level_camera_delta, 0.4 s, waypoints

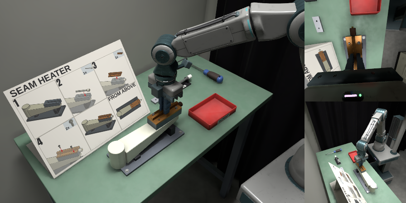R 36 609 665, 0 100 0, 67 -1 -74, 9. Camera 730, -1 66 76, 100 1 0

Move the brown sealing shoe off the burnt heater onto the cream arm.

R500492500500500500491
